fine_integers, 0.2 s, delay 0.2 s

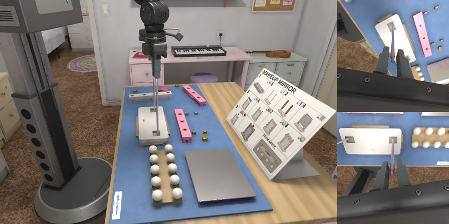R 612 -135 1104, 0 1 -100, 60 -80 0, 17. L 530 58 1107, 0 0 -100, 96 -28 0, 17. Base. Camera 879 -897 1386, -24 84 -48, 96 28 0
61190,-13483,110423,-29782,-9835,-52,1655,53031,5845,110698,25064,18881,-44,1664,0,0,0

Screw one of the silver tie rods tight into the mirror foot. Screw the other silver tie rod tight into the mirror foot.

61255,-13489,110406,-21878,-22524,0,1654,53038,5875,110771,13424,28369,-56,1664,12,0,0
